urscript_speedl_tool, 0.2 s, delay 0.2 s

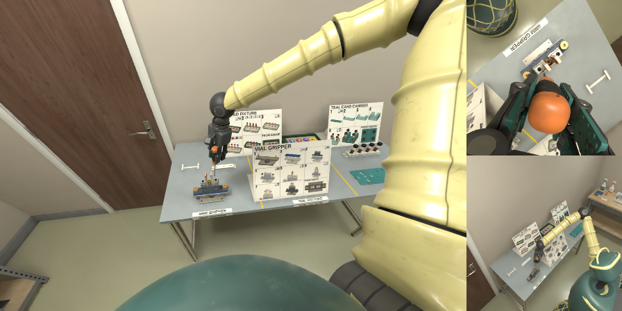R -69 457 492, -15 99 3, -67 -13 73, 30. Camera 751, 0 68 73, 100 0 0

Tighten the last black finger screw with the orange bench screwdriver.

speedl(in_tool([0.036, 0.017, 0.004, 0.22, -0.11, -0.64]), a=5)
rq_move(207)
